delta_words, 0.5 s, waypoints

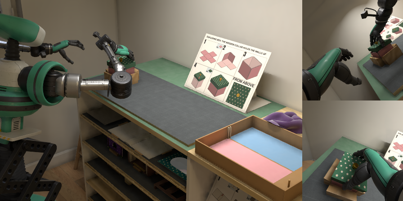R -176 747 2122, -5 92 39, 79 -20 58, 96, tips 15 -15 121, 21 108 123, 4 107 125, -12 107 122, -28 102 104. L -417 729 2186, 71 67 23, -63 74 -21, 83, tips 15 2 124, 21 -96 125, 4 -96 125, -13 -96 122, -28 -97 106. Base. Camera 872, -1 42 91, 100 2 0

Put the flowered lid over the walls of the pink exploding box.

R right 1 down 4 away 9 tipaway 0 close 4t499504501i500500499m500497500r500495501l500500500 L right 0 tipaway 0 open 1t500500500i500500500m500500500r500500500l500500500 B500500500
